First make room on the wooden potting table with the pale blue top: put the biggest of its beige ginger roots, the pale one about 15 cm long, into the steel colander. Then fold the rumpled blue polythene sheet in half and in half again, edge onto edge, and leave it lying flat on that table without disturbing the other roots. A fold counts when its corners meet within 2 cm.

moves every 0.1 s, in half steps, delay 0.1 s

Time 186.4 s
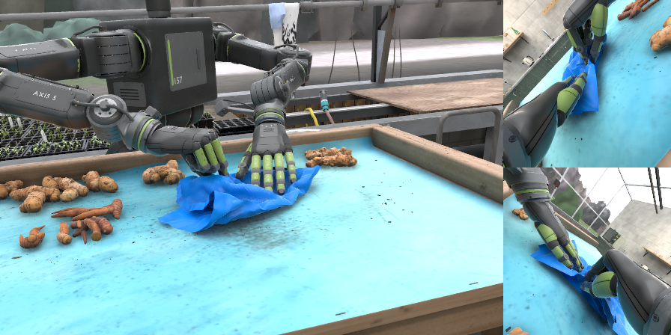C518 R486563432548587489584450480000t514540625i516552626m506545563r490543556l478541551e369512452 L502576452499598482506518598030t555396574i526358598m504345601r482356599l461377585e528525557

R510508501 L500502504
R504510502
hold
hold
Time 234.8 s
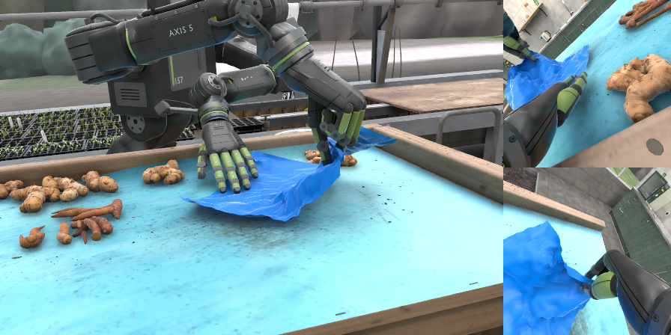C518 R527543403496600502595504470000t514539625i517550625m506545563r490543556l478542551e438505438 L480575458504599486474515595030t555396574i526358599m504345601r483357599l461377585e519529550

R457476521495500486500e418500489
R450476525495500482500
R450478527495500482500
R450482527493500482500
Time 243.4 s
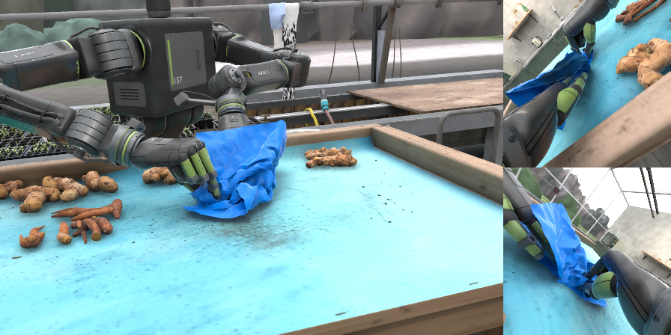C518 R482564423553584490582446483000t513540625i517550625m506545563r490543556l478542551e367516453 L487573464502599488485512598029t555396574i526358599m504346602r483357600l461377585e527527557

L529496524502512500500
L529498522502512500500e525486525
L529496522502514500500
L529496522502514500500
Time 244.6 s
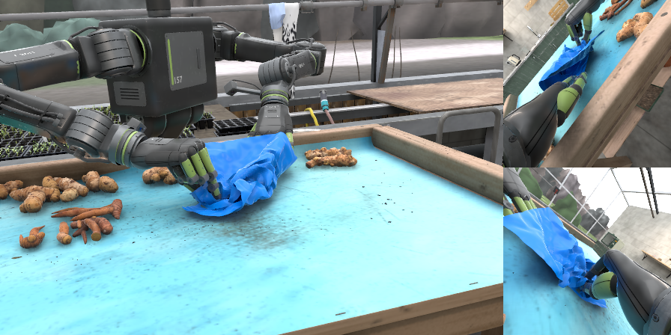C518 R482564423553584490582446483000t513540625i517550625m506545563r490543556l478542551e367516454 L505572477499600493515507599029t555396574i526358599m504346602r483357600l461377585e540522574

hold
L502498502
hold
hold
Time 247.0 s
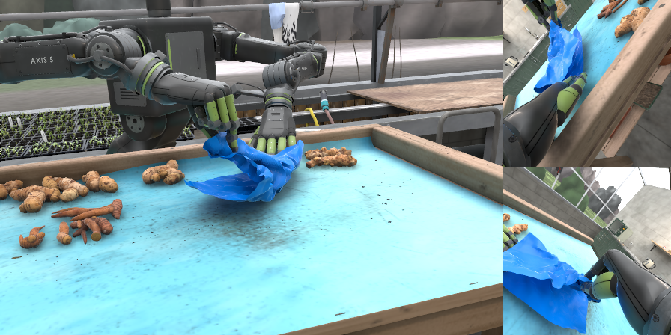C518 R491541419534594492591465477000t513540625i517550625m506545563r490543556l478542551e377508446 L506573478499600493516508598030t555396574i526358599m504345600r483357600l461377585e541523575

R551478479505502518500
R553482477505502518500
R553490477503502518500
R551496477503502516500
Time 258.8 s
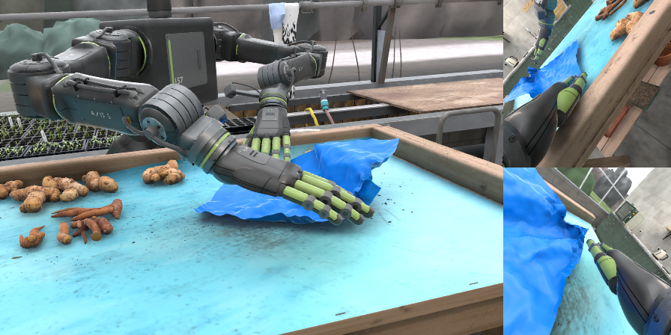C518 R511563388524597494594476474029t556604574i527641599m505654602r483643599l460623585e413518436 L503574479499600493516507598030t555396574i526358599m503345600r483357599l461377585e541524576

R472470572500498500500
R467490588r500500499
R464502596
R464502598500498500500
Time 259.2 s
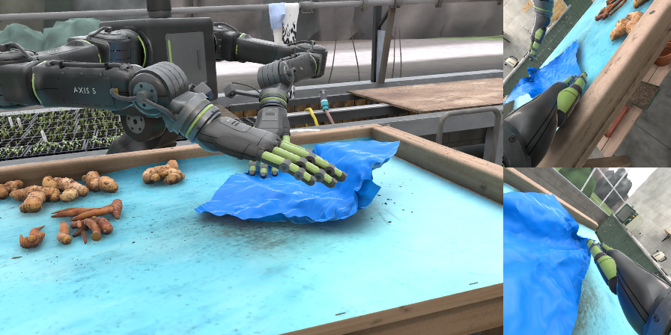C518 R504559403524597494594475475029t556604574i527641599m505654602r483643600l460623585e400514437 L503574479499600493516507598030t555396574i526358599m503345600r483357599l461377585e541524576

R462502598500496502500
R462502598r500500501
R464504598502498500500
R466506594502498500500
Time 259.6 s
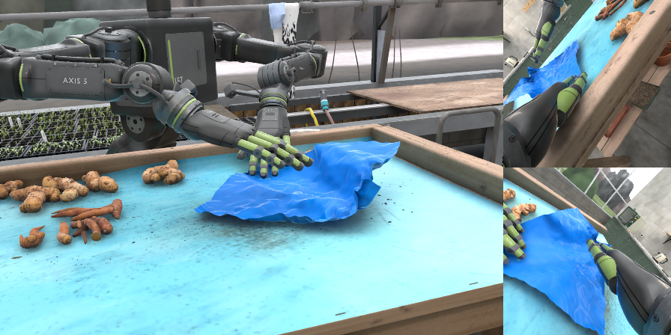C518 R496560423523597494594476477029t556604574i527641599m505654602r483643599l460623585e387512441 L503574479498600493516507598030t555396574i526358599m503345600r483357599l461377585e541524576

R471514578
R481528557502498500500r500500499
R492546530
R502558508
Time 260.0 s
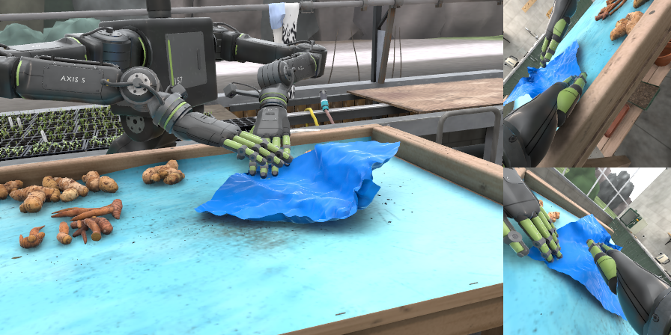C518 R490565438524597495594476477029t556604574i527641599m505654602r483643600l460623585e380510445 L503573479499600493516507598030t555396574i526358599m503345600r483357599l461377585e541524576

R508556494
R513544489r500500501
R523526479
R534510470
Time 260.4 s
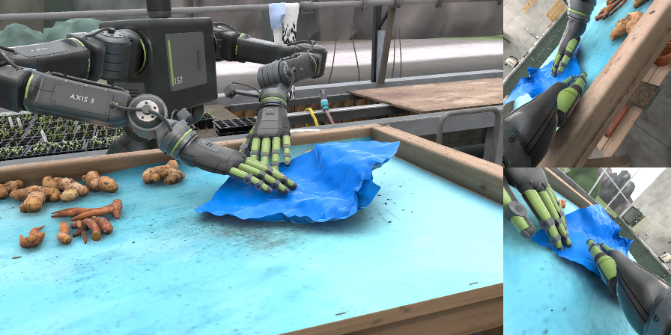C518 R492576436524597495594476477029t556604574i527641599m505654602r483643599l460623585e384512443 L503574479499600493516507598030t555396574i526358599m503345600r483357599l461377585e541524576

R540502462e541506480
R540498460r500500499
R542494460
R542498462
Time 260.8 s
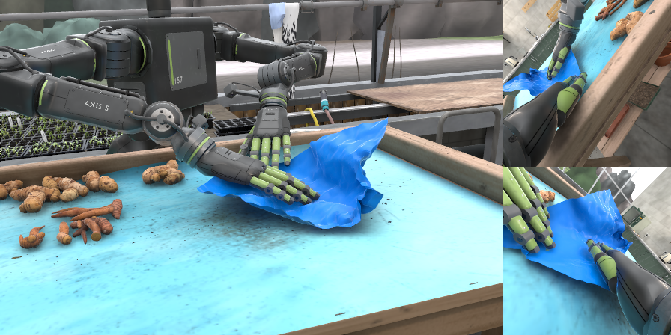C518 R501577428523597495594476478029t556604574i527641599m505654602r483643600l460623585e392514440 L503574479499600493516507598030t555396574i526358599m503345600r483357599l461377585e541524576

R542498460
R542496460r500500501
R542496460
R540496462
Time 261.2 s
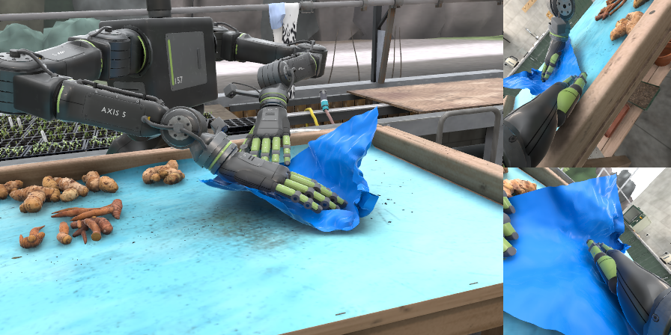C518 R511577419523597495595476478029t556604574i527641599m505654602r483643599l460623585e402516437 L503574479499600493516507598030t555396574i526358599m503345600r483357599l461377585e541524576

R540498462r499500500
R540496462r499500499
R538490464
R534478468
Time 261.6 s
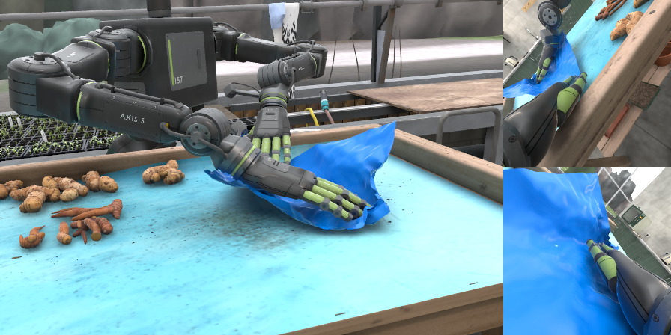C518 R520576410523597495595476478028t556604574i527641599m506654602r483643600l460623585e412518436 L503574479499600493516507598030t555396574i526358599m503345600r483357599l461377585e541524576

R523456479m499500500r500500501
R508438492r500500501
R500424502e496474498
R496424506r500501499e494470498
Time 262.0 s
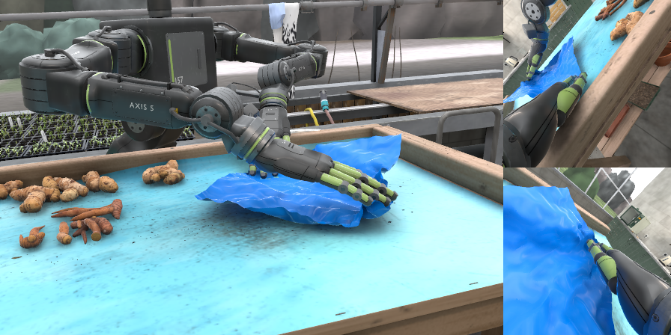C518 R524567406524597495594476478028t556604574i527641599m505654602r483643600l460623585e418516436 L503574479499600493516508598030t555396574i526358599m503345600r483357599l461377585e541524576

R496438506
R496462506r500501498
R498480504r500502498
Rr500500499
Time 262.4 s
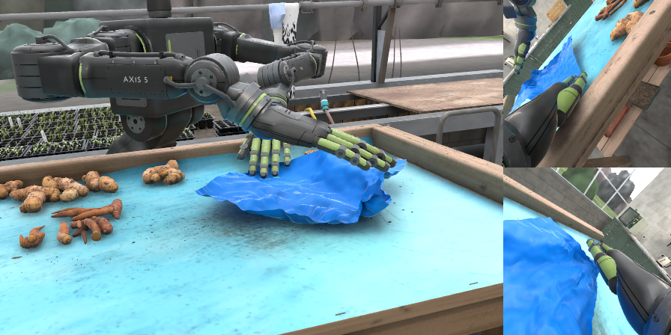C518 R523556407523597495594476478028t556604574i527641599m505654602r483644598l460623585e416512435 L503574479499600493516507598030t555396574i526358599m503345600r483357599l461377585e541524576

Rr500498502
R500498504r500498502
hold
hold
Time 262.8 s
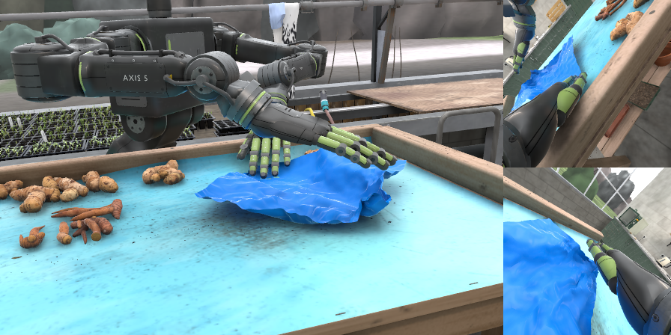C518 R524556407524597495594476478028t556604574i527641599m505654602r483643599l460623585e416512435 L503574479499600493516507598030t555396574i526358599m503345600r483357599l461377585e541524576

hold
hold
hold
hold
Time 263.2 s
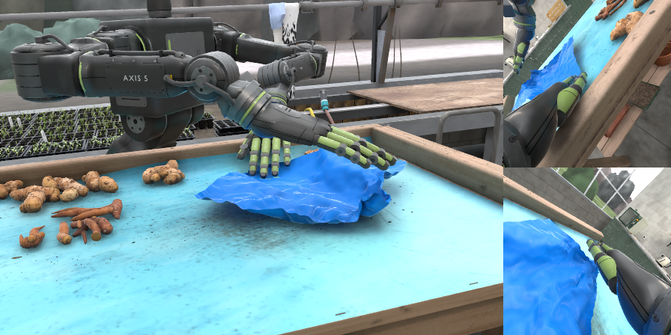C518 R524556407524597495594476478028t556604574i527641599m505654602r483643599l460623585e416512435 L503574479499600493516507598030t555396574i526358599m503345600r483357599l461377585e541524576

hold
L500490504
L500480504
L500466502
L498456502e502466494
L500448506e504464498
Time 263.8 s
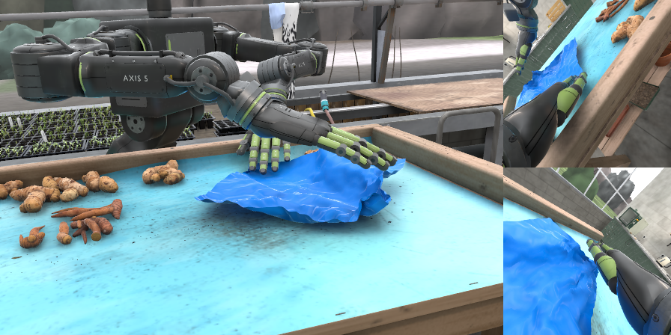C518 R524556407523597495594476478028t556604574i527641599m505654602r483643599l460623585e416512435 L503570479499600493516507598029t555396574i526358599m504346602r483357600l461377585e541522576

L501440512
R497496512 L503434522
R493496522 L506434532
R486494531500502502500 L515446555500498500500
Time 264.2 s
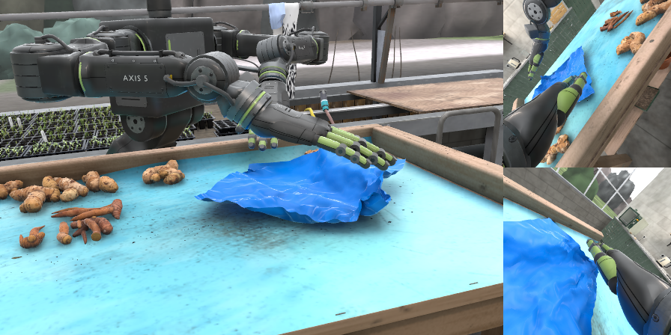C518 R523556407523597495594476478028t556604574i527641599m505654602r483643599l460623585e416511435 L504558481499600493516507598029t555396574i526358599m504346602r483357600l461377585e543514577

R482494539 L522460575
R479494547502502502500 L527468588500498500500
R479496547502502504500 L529472590e523484586
R481496545 L527472588502498500500e517482583
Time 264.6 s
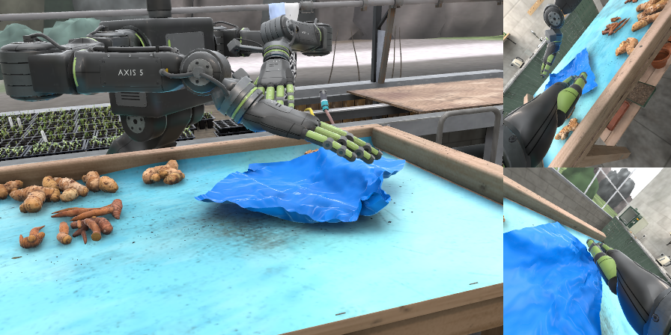C518 R520555415522597495594477476028t556604574i527641599m505654602r483643599l460623585e410511436 L508549496499600493515507599029t555396574i526358599m504346602r483357600l461377585e548510591

R481496543500502502500 L527472586502498500500e511484583
R484498533 L523474578502498502500
R489494523502502502500 L520476567500498502500
R493496514 L515484549
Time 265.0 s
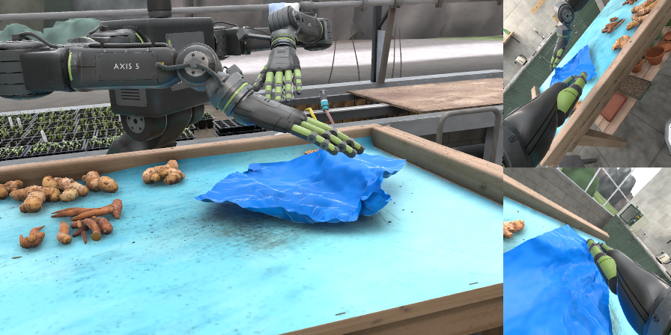C518 R516555423521598494594479475028t556604574i527641599m505654602r483643599l460623585e406510436 L513543513499600493514507599029t555396574i526358599m504346602r483357600l461377585e550507609

L510490531
R500498502 L503494514
hold
hold
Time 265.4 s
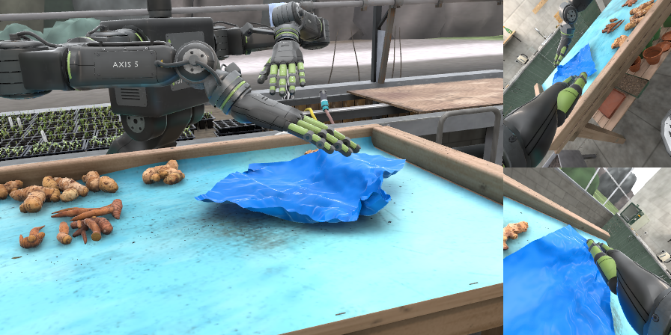C518 R515555424520598495594480474028t556604574i527641599m505654602r483643599l460623585e405510436 L515541521499600493513507599029t555396574i526358599m504346602r483357600l461377585e550507617

R501500514
R502502528500502500500
R505508548500506502500
R508512565500508504500 L500498504
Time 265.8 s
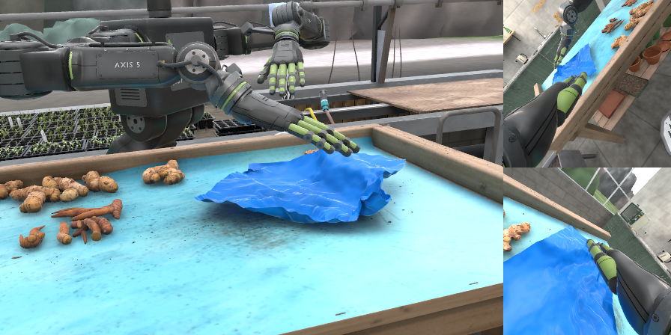C518 R515555427520598495594480474028t556604574i527641599m505654602r483643599l460623585e406510436 L515541520499600493513507599029t555396574i526358599m504346602r483357600l461377585e550506617

R510518571502508504500
R508524565502506504500
R504536540500504502500e518502497
R501546516e510510501
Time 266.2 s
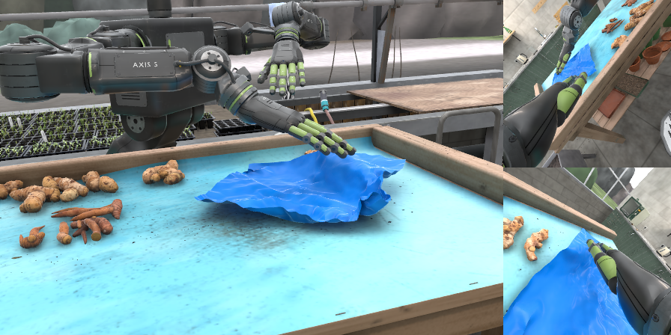C518 R516560440517599495593483468028t556604574i527641599m505654602r483643599l460623585e409512436 L515541521499600493513507599029t555396574i526358599m504346602r483357600l461377585e550506617

R500548502e508516500
R498548500
R498542502
R500528502
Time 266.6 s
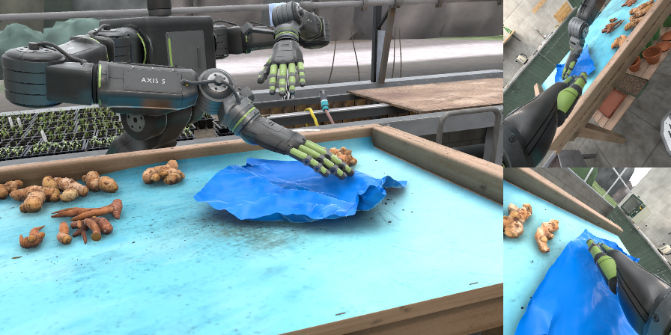C518 R516570442516599495593483467028t556604574i527641599m505654602r483643599l460623585e411514436 L515541521499600493513507599029t555396574i526358599m504346602r483357600l461377585e550506617

R496524498500496500500
R488520491500490500500
R475512480500480502500
R466506470500472502500
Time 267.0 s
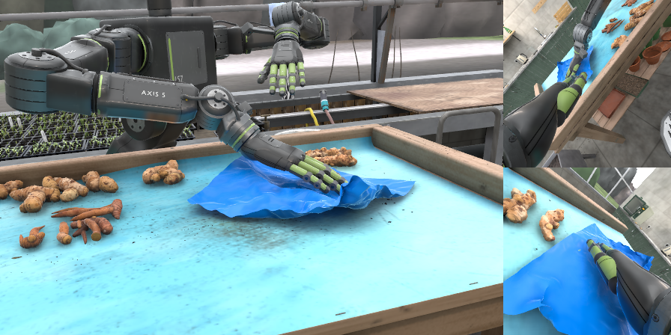C518 R516576441517598495594483471029t556604574i527642599m505654601r483643599l460623585e410516436 L515541521499600493513507599029t555396574i526358599m504346602r483357600l461377585e550506617

R460504464500468502500
R460504464500468502500
R460502464502468502500
R460502466502466504500
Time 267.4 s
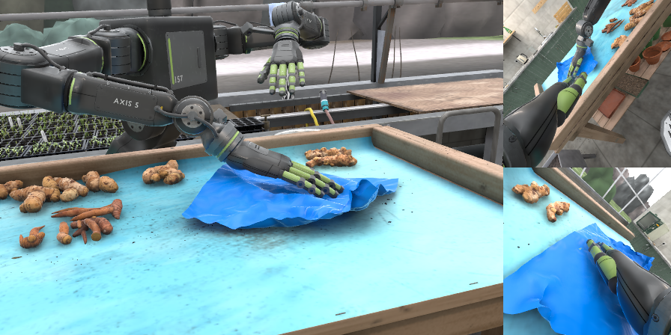C518 R509577434518598499598482493030t556604574i527643597m505655599r483644598l460623585e403513437 L515541521499600493513507599029t555396574i526358599m504346602r483357600l461377585e550506617

R462502468500466504500
R461502474500466502500
R467502480500472502500
R477502487502480504500
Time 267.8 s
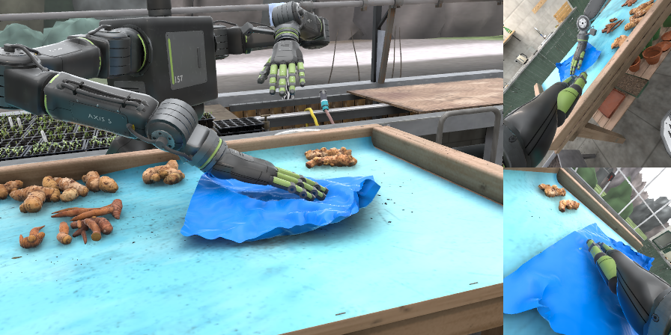C518 R502577426518598503597482517030t556604574i527643597m505655599r482644598l460623585e399514438 L515541521499600493513507599029t555396574i526358599m504346602r483357600l461377585e550506617

R488500495502488504500
R494500500
hold
hold
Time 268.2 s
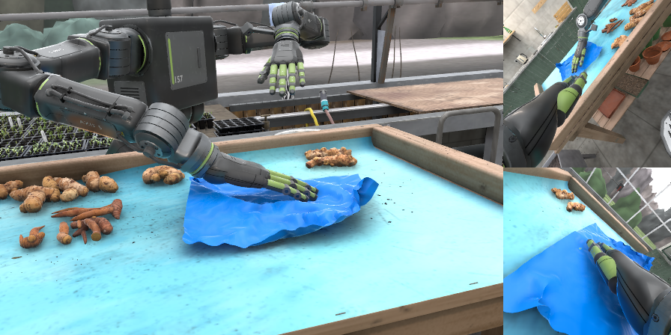C518 R499577424517598505595482526030t556604574i526643597m505655600r482644598l460623585e399515438 L515541521499600493513507599029t555396574i526358599m504346602r483357600l461377585e550506617

R494502500498492504500
R492502494498486504500
R487502487500478504500
R483502481500468506500
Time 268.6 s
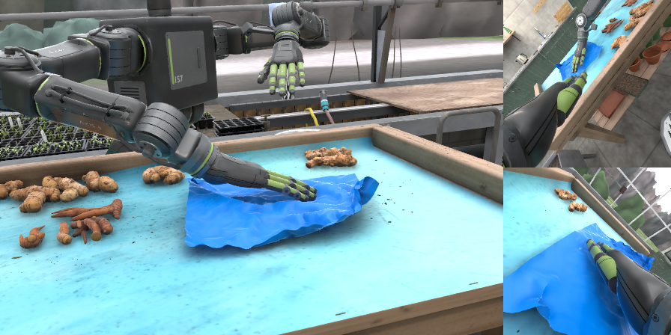C518 R498576423517598505593482531030t556604574i526643597m504655599r482644598l460623585e400515437 L515541521499600493513507599029t555396574i526358599m504346602r483357600l461377585e550506617

R483502483500464506500
R483502487498464506500
R483502491498464506500e543500492
R484500493498464506500
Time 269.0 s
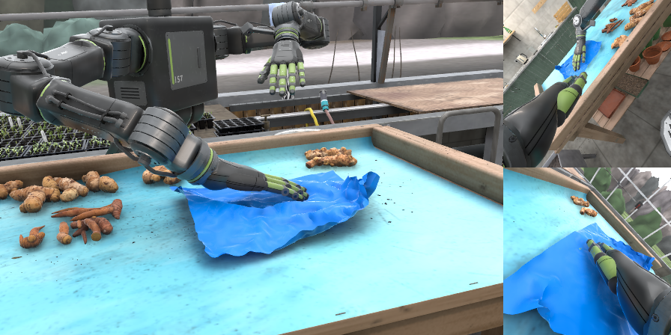C518 R495576419514599509584483552031t556604574i526643597m504656599r482645598l460623585e406517436 L515541521499600493513507599029t555396574i526358599m504346602r483357600l461377585e550506617

R484500495496464508500
R486500497496462508500
R488500501496462506500
R490500505496462506500
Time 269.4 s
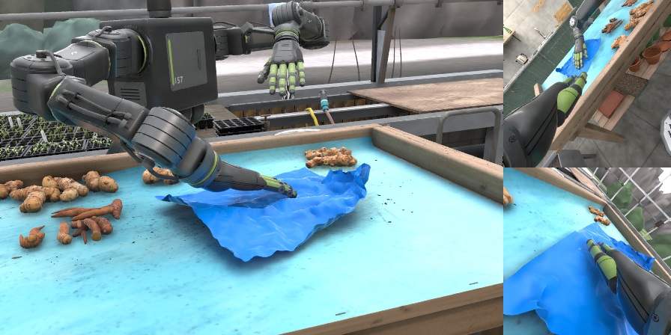C518 R493576417510599511568485572031t556604574i526643597m504656599r482645598l460623585e415517436 L515541521499600493513507599029t555396574i526358599m504346602r483357600l461377585e550506617

R491500510496464506500
R495500512494464506500
R497500514494462506500
R499500516494464506500
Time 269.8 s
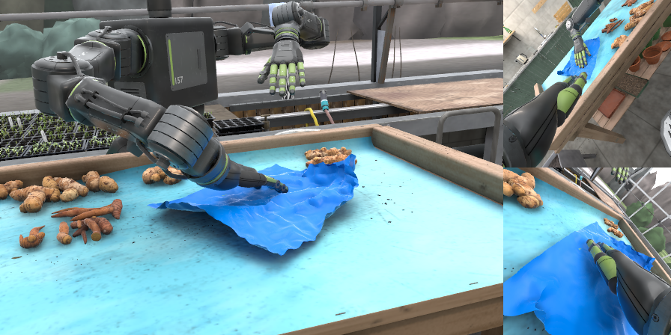C518 R491575418507599511548487587031t556604574i526643597m504656599r482644598l460623585e423518436 L515541521499600493513507599029t555396574i526358599m504346602r483357600l461377585e550506617

R499502514494472506500
R499502512496480504500
R498502508496488504500
hold
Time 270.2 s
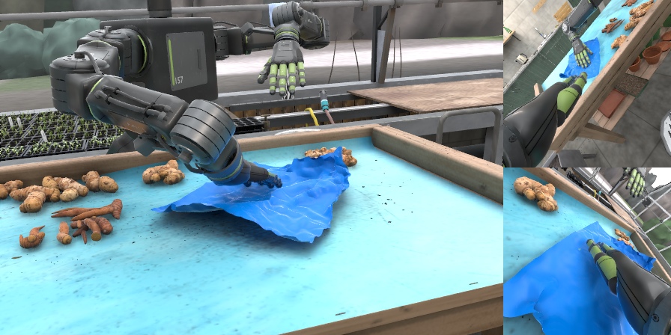C518 R491575420504599511530488595031t556604574i526643597m504656599r482644598l460623585e429518437 L515541521499600493513507599029t555396574i526358599m504346602r483357600l461377585e550506617

hold
hold
R498494504
R498482504
R498462502e496476498
